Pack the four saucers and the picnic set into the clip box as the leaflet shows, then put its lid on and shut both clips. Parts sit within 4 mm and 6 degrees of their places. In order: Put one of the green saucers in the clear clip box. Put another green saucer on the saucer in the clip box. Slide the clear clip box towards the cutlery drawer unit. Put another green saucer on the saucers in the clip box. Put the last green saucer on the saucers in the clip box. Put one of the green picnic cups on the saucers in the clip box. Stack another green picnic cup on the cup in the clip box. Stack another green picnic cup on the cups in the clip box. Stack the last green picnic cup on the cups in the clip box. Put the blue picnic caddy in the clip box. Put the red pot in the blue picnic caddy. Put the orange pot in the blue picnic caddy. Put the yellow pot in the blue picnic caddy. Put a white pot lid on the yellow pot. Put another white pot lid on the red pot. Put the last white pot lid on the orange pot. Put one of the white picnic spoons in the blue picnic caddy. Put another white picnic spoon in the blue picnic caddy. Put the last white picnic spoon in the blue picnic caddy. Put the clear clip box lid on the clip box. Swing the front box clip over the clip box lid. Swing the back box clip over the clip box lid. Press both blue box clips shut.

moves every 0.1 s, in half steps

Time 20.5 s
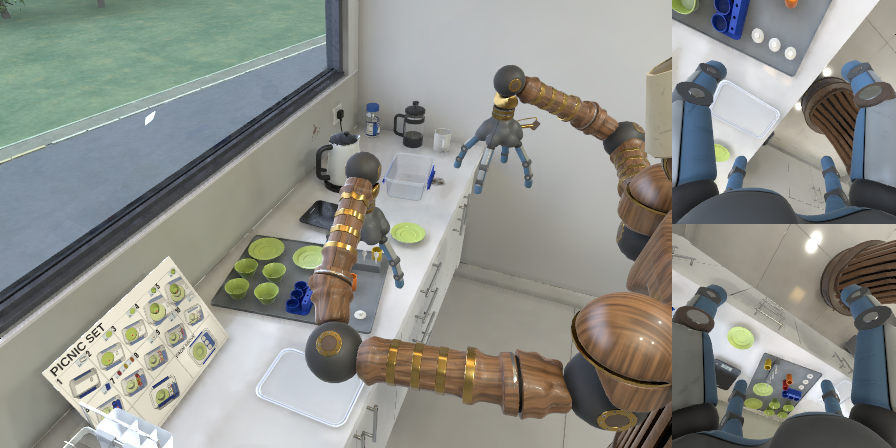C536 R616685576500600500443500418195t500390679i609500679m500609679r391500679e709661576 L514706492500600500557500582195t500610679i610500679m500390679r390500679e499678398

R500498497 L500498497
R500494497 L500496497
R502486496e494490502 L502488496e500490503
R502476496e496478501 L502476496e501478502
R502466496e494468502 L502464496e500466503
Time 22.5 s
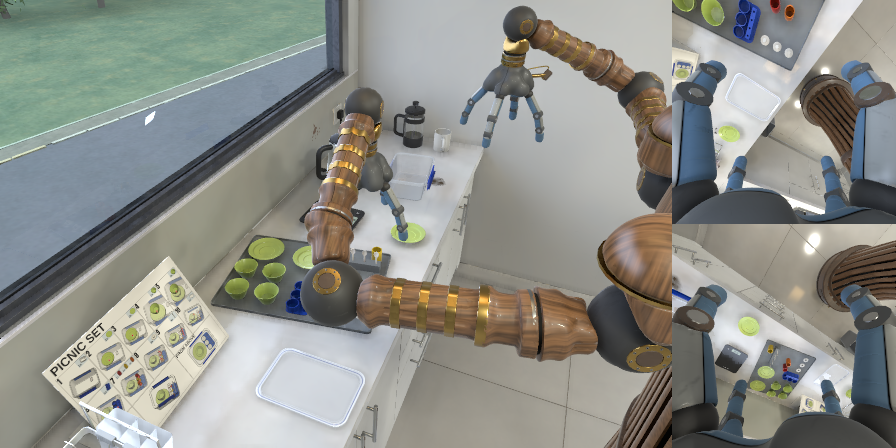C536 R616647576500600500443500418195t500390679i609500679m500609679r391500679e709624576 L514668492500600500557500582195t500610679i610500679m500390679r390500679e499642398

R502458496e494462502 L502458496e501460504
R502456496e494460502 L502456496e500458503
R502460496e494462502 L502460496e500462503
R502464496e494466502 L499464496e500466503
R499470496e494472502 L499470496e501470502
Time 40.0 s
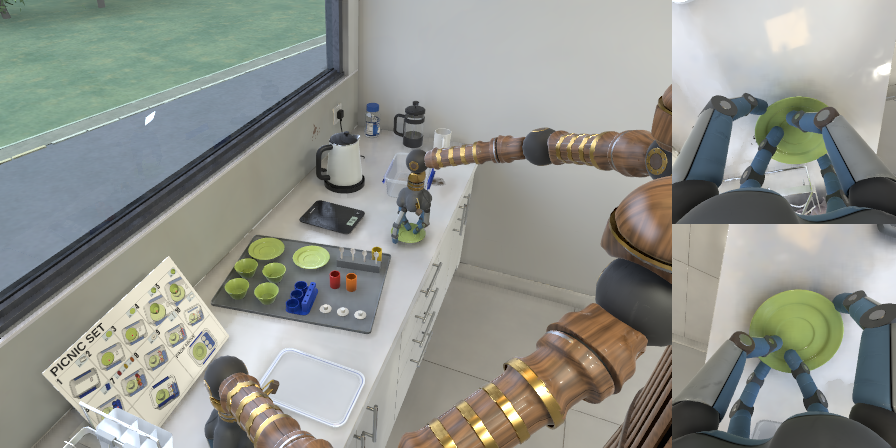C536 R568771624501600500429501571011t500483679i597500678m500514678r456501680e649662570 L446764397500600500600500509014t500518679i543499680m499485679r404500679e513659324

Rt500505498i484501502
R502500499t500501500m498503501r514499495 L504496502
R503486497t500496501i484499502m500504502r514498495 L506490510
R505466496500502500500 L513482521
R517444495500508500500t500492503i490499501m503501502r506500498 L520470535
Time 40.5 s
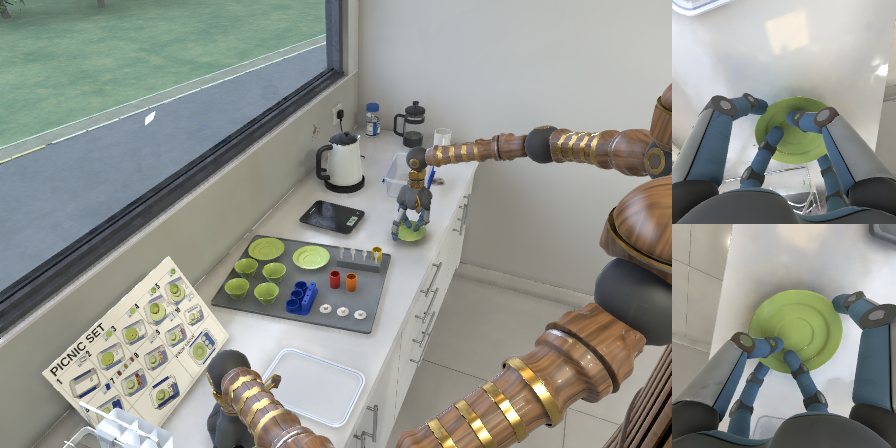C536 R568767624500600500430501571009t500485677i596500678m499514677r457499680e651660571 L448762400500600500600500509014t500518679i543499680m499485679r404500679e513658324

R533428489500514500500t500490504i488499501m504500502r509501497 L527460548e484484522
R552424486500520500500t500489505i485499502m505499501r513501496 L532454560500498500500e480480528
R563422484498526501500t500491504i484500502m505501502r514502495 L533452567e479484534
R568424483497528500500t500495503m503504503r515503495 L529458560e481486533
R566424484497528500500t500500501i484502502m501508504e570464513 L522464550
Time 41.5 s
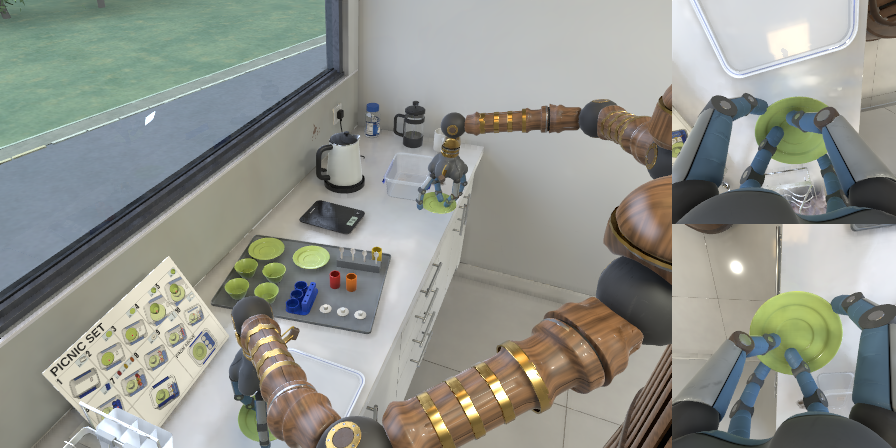C536 R593735617500600500461500592013t500480681i594500679m502513679r454502681e688644578 L457748420500600500599500510014t500518679i543499680m499485679r404500679e507652331

hold
L502498499
hold
hold
B502498499
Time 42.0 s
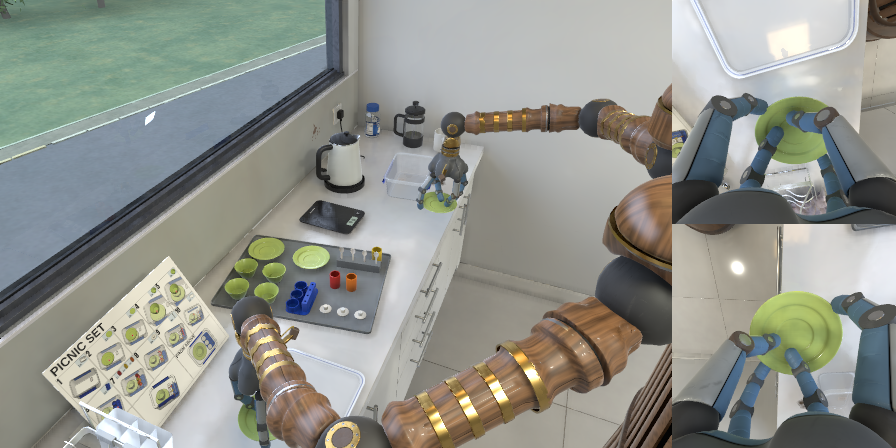C536 R593735618500600500461500592013t500480681i594500679m502513679r454502681e688644579 L457748421500600500599500510014t500518679i543499680m499485679r404500679e507652331

B506493497
B512487494
B517482491
B521477489
B525472487
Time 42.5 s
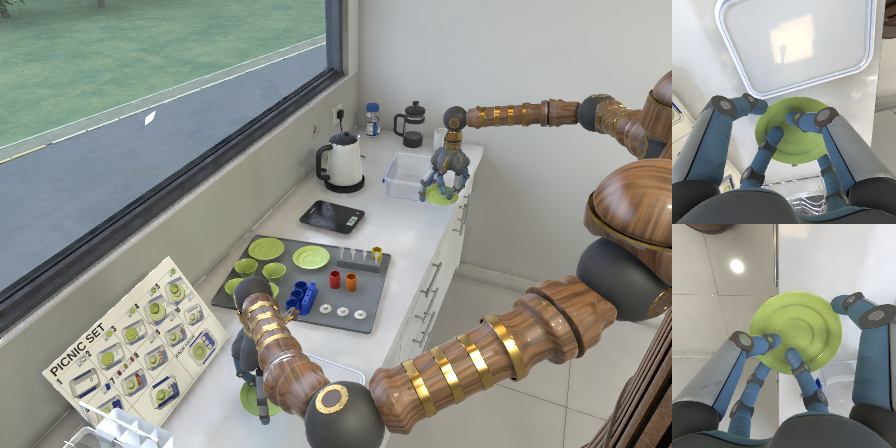C536 R597735632501600500464500593013t500480681i594500679m502513679r454502681e691644588 L456748439500600500600500507014t500518679i543499680m499485679r404500679e503652346

R503498500498500501500 B530468484
R504498499 B533464482
B536460480
B539457479
B541454478
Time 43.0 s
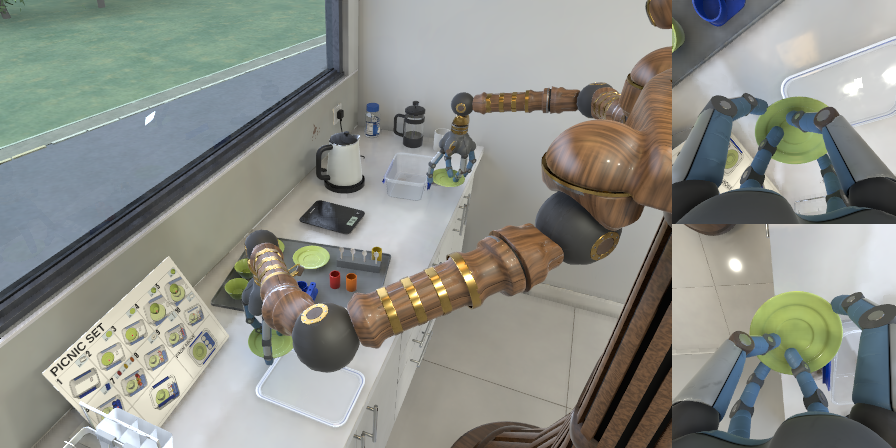C536 R610735664500600499471501596013t500480681i594500679m502513679r454502681e700644612 L455748482500600500600500500014t500518679i543499680m499485679r404500679e496652384

B543452477
B545451476
B546450475
L502498499 B545449475
B545449475
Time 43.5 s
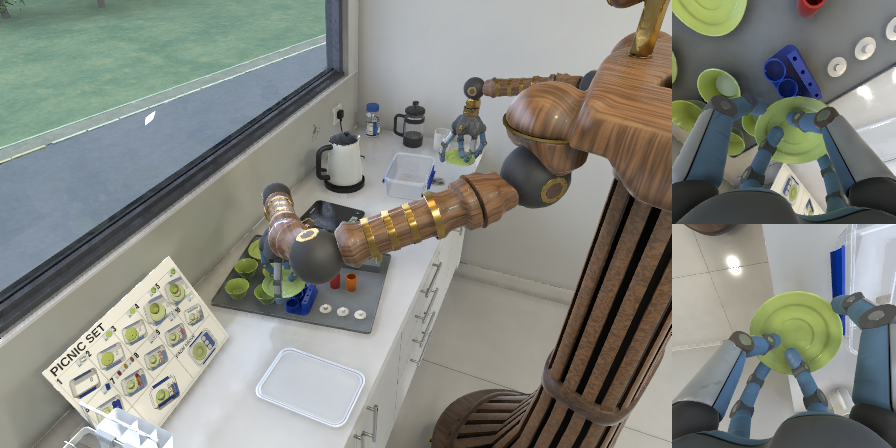C536 R628735700500600499479501598013t500480681i594501679m502513679r454502681e715644644 L458748532500600500600500492014t500518679i543499680m499485679r404500679e491652435

B545450475
B544452476
B541454478
B539457479
B537460480
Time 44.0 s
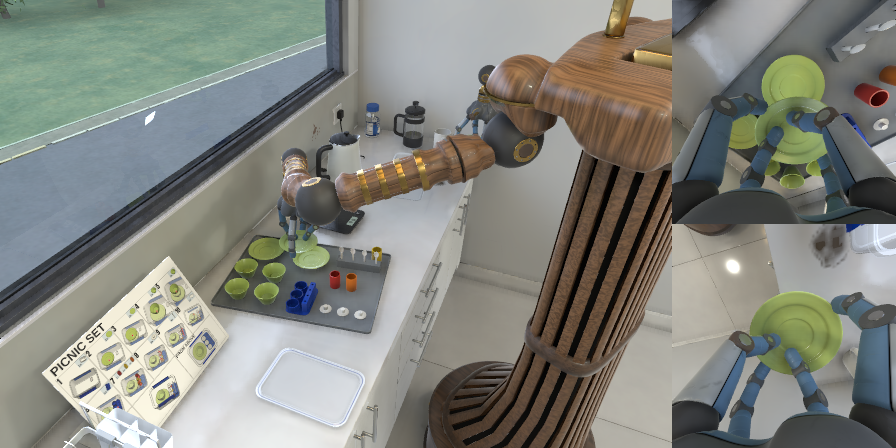C536 R652735739500600499488501599013t500480681i594501679m502513679r454502681e732644672 L467748588500600500598500482014t500518679i543499680m499485679r404500679e490652484

B533464482
B529467484
B526472486
B522477488
B517482491
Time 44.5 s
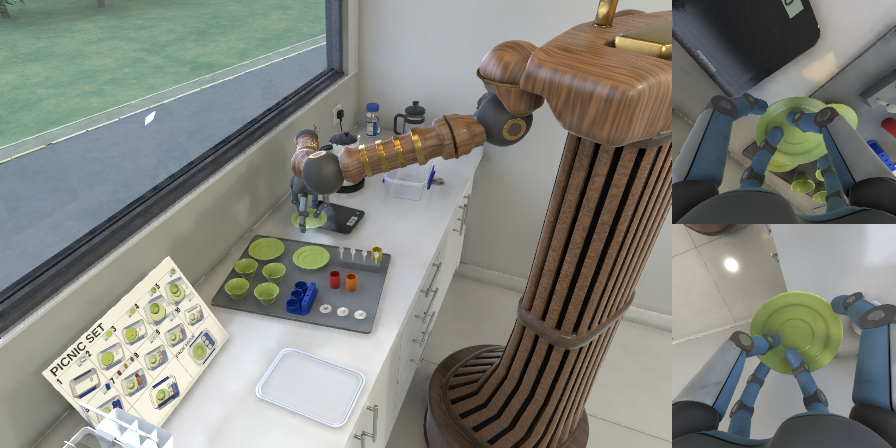C536 R668735760500600499494501600013t500480681i594501679m502513679r454502681e744644690 L474748619500600499597500477014t500518679i543499680m499485679r404500679e492652516

B512487494
B507492496
hold
hold
hold
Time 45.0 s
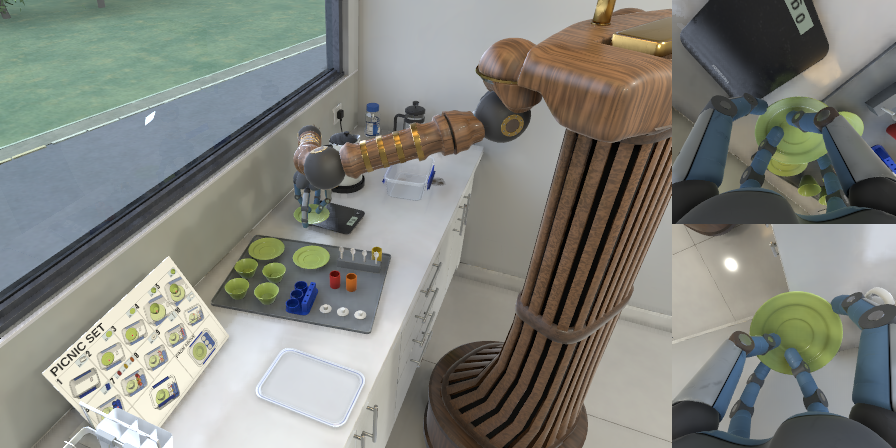C536 R671735763500600499495501600013t500480681i594501679m502513679r454502681e747644694 L476748624500600500597500476014t500518679i543499680m499485679r404500679e492652523

hold
hold
hold
hold
hold
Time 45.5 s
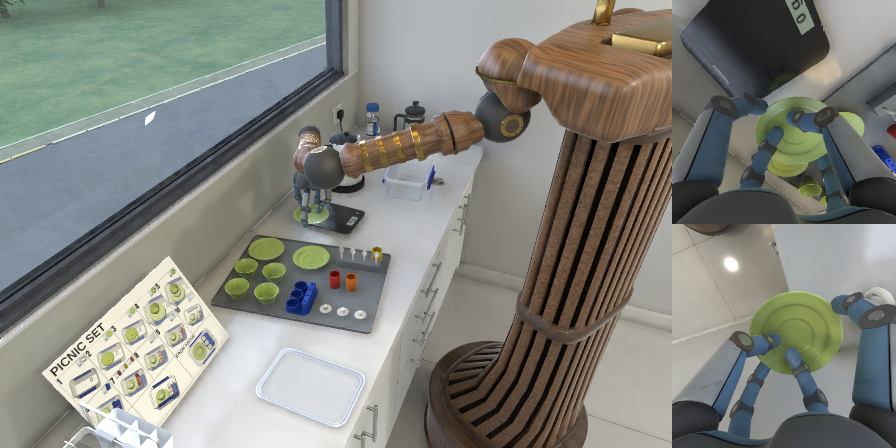C536 R670735763500600499495501600013t500480681i594501679m502513679r454502681e747644694 L476748624500600500597500476014t500518679i543499680m499485679r404500679e492652524

hold
L514488507500502500500
L528478520500506500500
L547472538500510500500
L565470552500514500500e498488552
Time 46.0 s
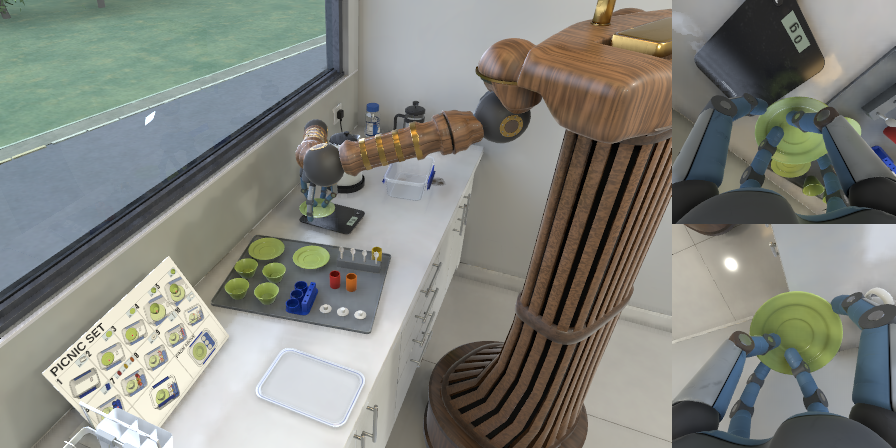C536 R670735763500600499495501600013t500480681i594501679m502513679r454502681e747644694 L483744630500600500596500471014t500518679i543499680m499485679r404500679e492651527

L577474563500516500500e500490564
L581480565500518500500e504496571
L582490563500518500500e508500573
L582494563500518500500e512502577
L585496564502518499500e516506579
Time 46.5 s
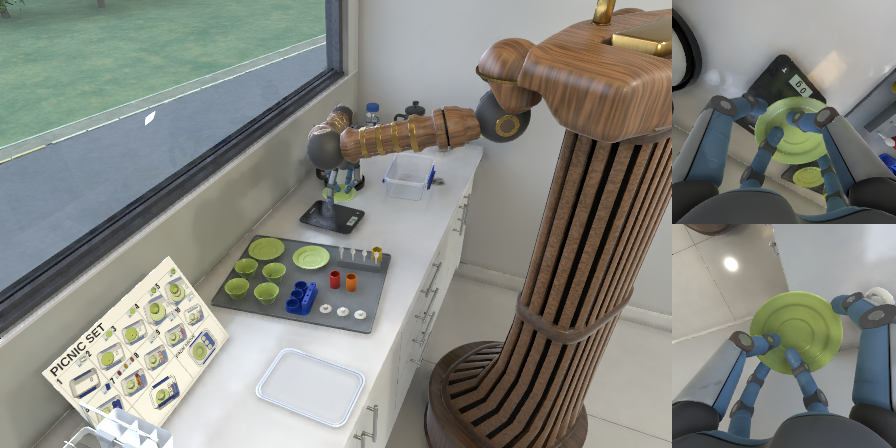C536 R670735763500600499494501600013t500480681i594501679m502513679r454502681e747644694 L505740649499600500589500455014t500518679i543499680m499485679r404500679e493649544

L585498564502518499500e519506579
L582498563502518499500e523504584
L581498565500518500500e527506583
L582498563500518500500e531506584
L581498562502518499500e534506582
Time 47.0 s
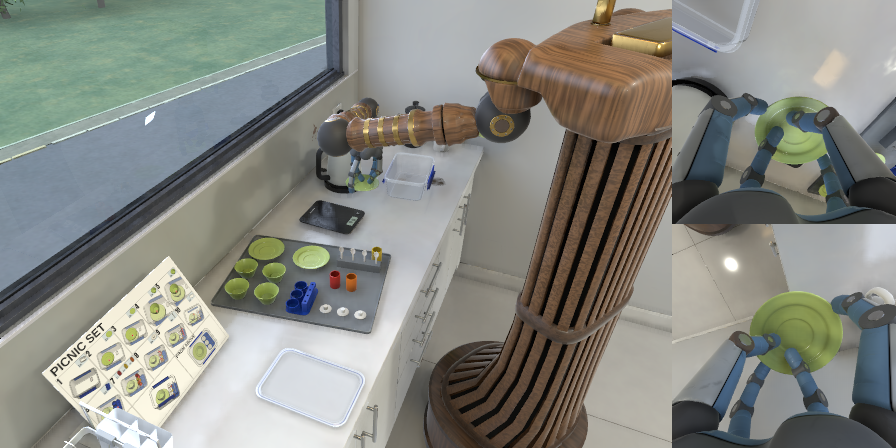C536 R671735763500600499494501600013t500480681i594501679m502513679r454502681e747644694 L528740667500600499580500440014t500518679i543499680m499485679r404500679e499650566

L580496563502518499500e539502580
L581498565503518500500e544502584
L582498563503518500500e547504581
L580498563502518499500e553502584
L580498563500518500500e559500582
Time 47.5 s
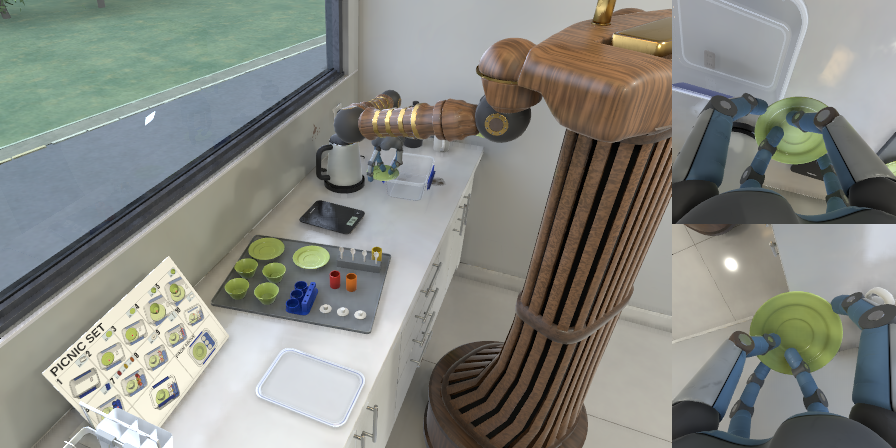C536 R671735763500600499495501600013t500480681i594501679m502513679r454502681e747644694 L550740685500600499569499428014t500518679i543499680m499485679r404500679e511650587

L581498565503518500500e563502581
L582502563503518500500e567504577
L580504560503518500500e570504574
L573504556503516500500e571502568
L562504549503512500500e567502558
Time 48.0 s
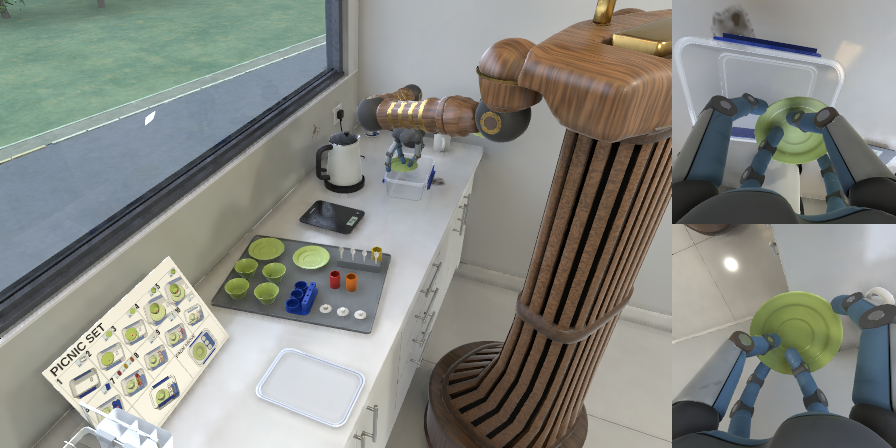C536 R671735763500600499495501600013t500480681i594501679m502513679r454502681e747644694 L571742703500600500556500417014t500518679i543499680m499485679r404500679e528650607

L543504534503508500500
L525504516503506500500
L510502505
hold
hold
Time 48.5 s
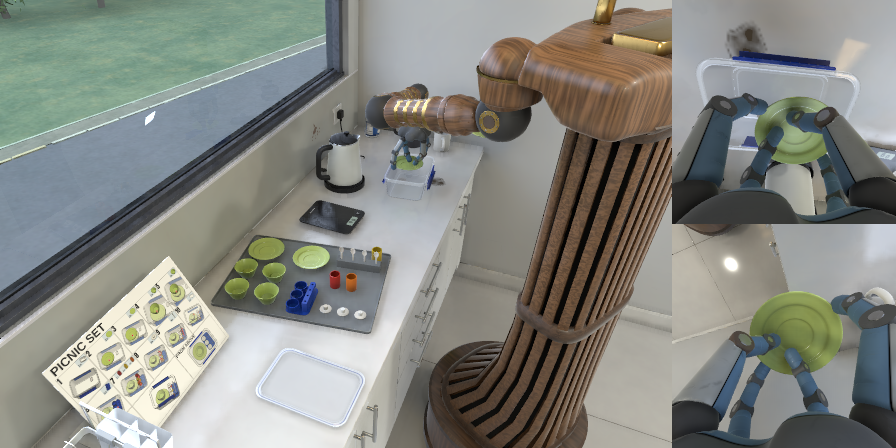C536 R670735763500600499494501600013t500480681i594501679m502513679r454502681e747644694 L576743707500600501553500415014t500518679i543499680m499485679r404500679e535651612

L500498497500500500500
hold
hold
hold
hold
L498498494
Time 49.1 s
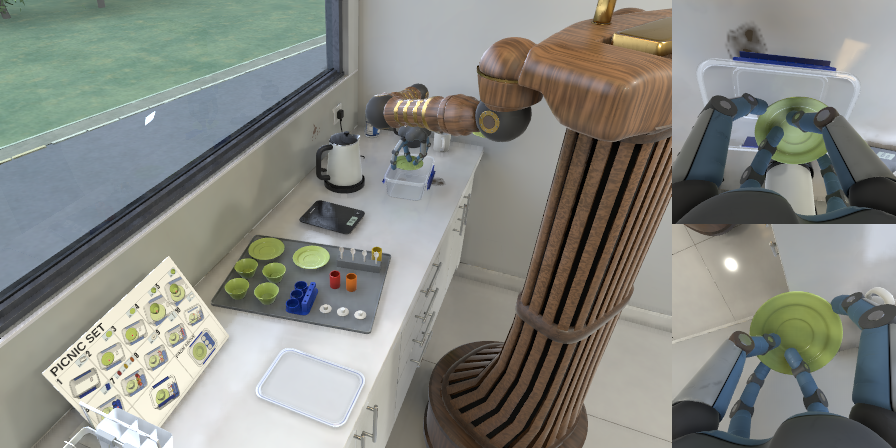C536 R671735763500600499495501600013t500480681i594501679m502513679r454502681e747644694 L577743707500600500553500415014t500518679i543499680m499485679r404500679e535651612

L498498494
L498498494
hold
hold
hold
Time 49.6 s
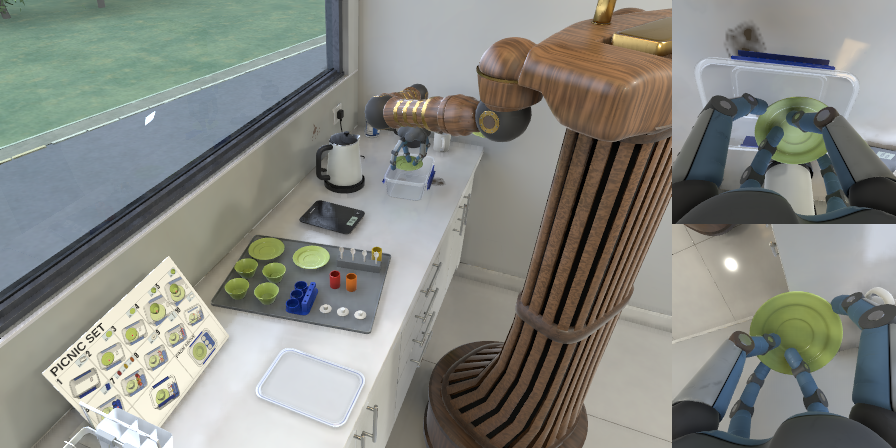C536 R671735763500600499494501600013t500480681i594501679m502513679r454502681e747644694 L576743707500600500553500415014t500518679i543499680m499485679r404500679e535651612

L502510487500502500500
L504528480
L505550482
L504566489e524532506
L502574493498500501500e532532509
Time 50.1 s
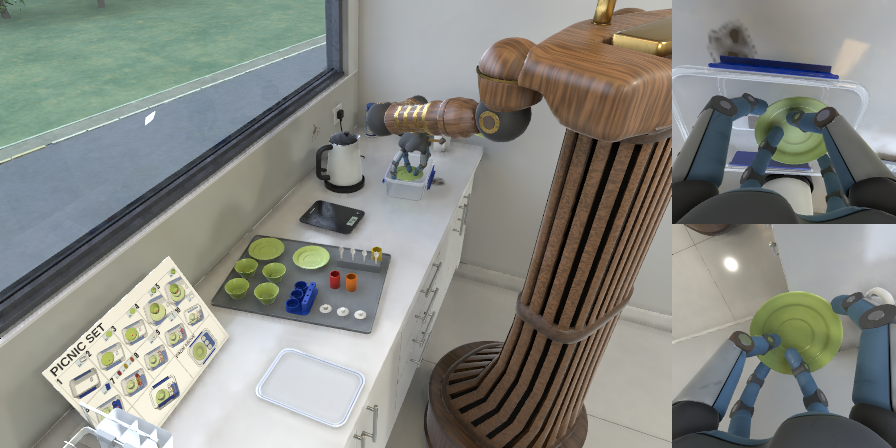C536 R670735763500600499494501600013t500480681i594501679m502513679r454502681e747644694 L577756704500600500553500415014t500518679i543499680m499484679r404500679e536656611

L499572496e534536508
L499558496e528532505
L499544496e524524503
R499496496 L499528496e520516504
L500520494
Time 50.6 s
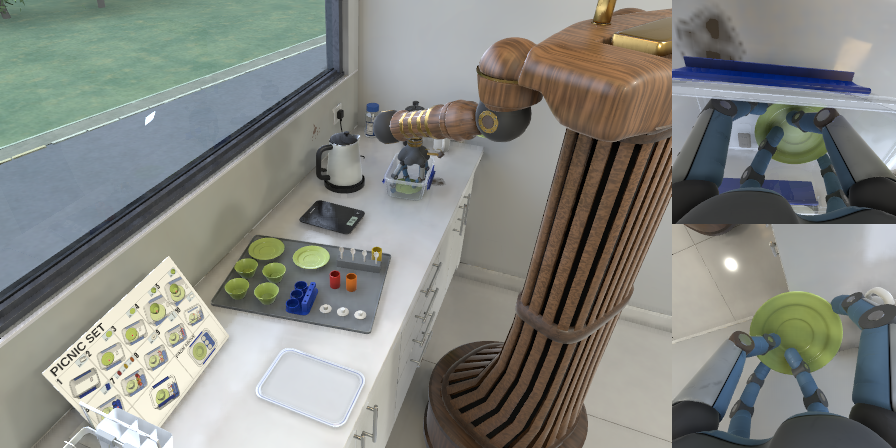C536 R670735763500600499494501600013t500480681i594501679m502513679r454502681e747644694 L577769704500600499553499415014t500518679i544499680m499484679r404500679e541663611

L500508497
hold
hold
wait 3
L499498498
L497498500
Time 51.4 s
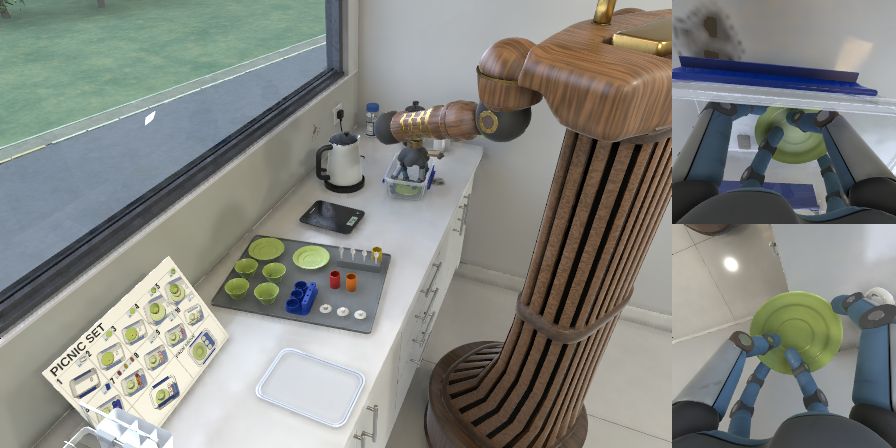C536 R670735763500600499494501600013t500480681i594501679m502513679r454502681e747644694 L577770704500600499553500415014t500518679i544499680m499484679r404500679e542664611

hold
L500496497
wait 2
Lt500499500i509500500m502501500r496500500
Lt500498499i508500499m503502500
Lm505502500r497500501
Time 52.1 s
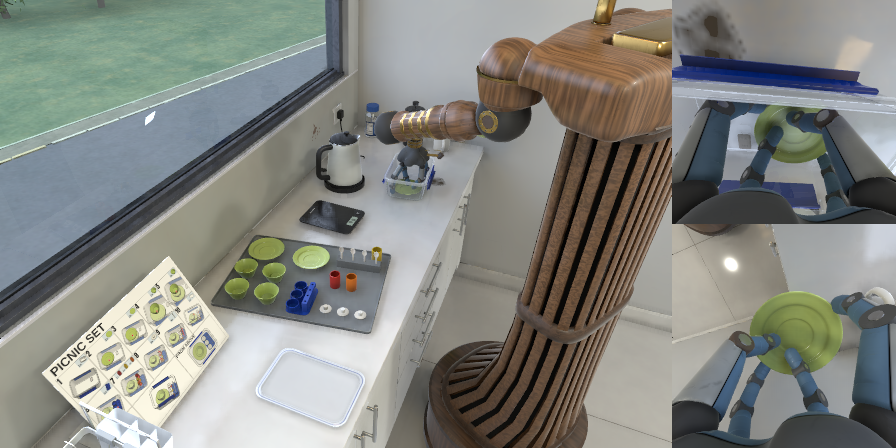C536 R670735763500600499494501600013t500480681i594501679m502513679r454502681e747644694 L577770704500600499553500415013t500517679i548499680m500485679r401500679e542664611

Lt500499500i506500500m502501500r496500500
Li503501500m499500500
Lt500501501i501501500
Lt500501500m498499500
hold
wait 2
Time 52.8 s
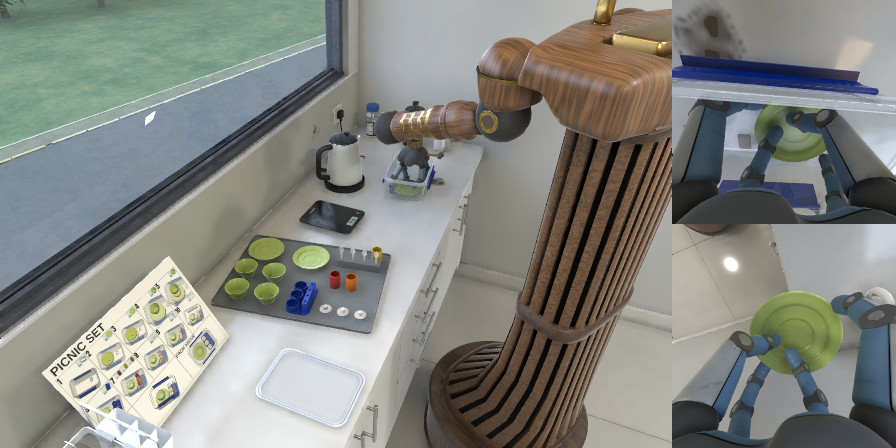C536 R671735763500600499494501600013t500480681i594501679m502513679r454502681e747644694 L577770704500600499553500415013t500517679i553500679m500485679r398500679e542664611

R482496486500498500500 L502480499
R463494474500494500500 L501458502
R440492459500490500500 L501442504i499501499
R423490448500488500500e462500517 L501434504e492468509
R410490440502488499500e455498521 L498420501e488456511
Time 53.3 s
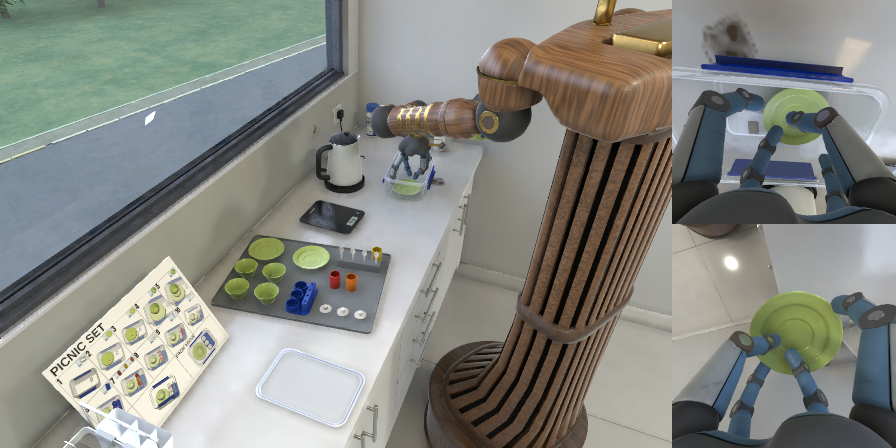C536 R656734754500600499487501599013t500480681i594501679m502513679r454502681e743644696 L577757706499600500553500415013t500517679i552500679m500485679r398500679e539659612

R409490439502486499500e449500521 L493406495e479454503
R409492439500486500500e445506519 L475414477500496500500e460462485
R409492439498486501500e442506519 L450436456499490498500e444474464
R408494437498486501500e436506519 L429466440499484498500e437490446
R408494437500486500500e434506518 L416492432499482498500e437502438
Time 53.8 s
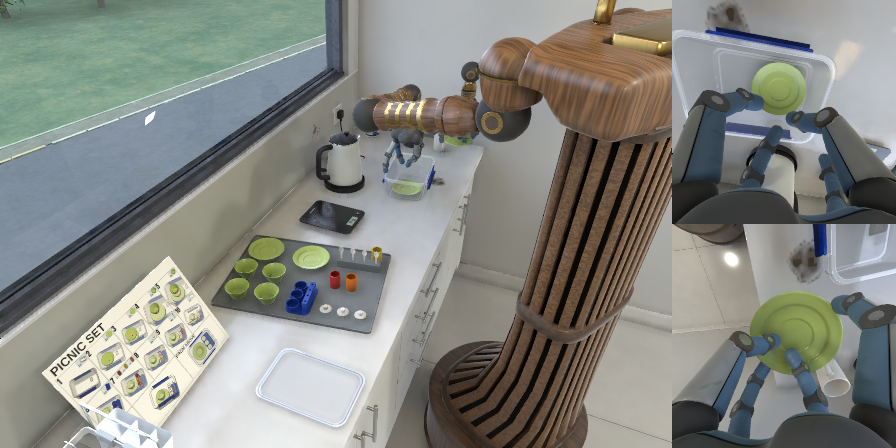C536 R631733738500600500474501597013t500480681i594501679m502513679r454502681e729644701 L565740696499600501560501420013t500517679i552500678m500485679r398500679e525650604

R408496437500486500500e429508517 L413506428499480498500e439508431
R407498440501486502500e425510515 L413506428499480498500e444508430
R409502439501486502500e423510512 L413504428498482501500e449510427
R410506438498486501500e417512509 L413504428498482501500e454508429
R412510439498486501500e415514506 L413506428499480498500e457504426
